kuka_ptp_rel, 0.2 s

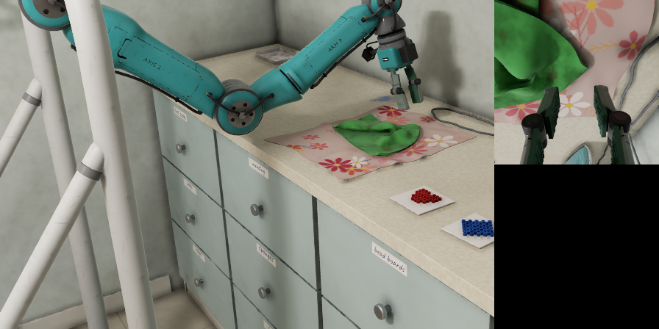R joints 13 44 80 -13 -112 62, 1010 -208 74, 14 -25 -96, 98 17 10, 35. Camera 35 -1389 600, 39 83 -40, 89 -46 -9

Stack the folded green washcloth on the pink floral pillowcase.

PTP_REL {A1 -0.30, A2 2.14, A3 -6.36, A4 0.89, A5 0.52, A6 3.12}
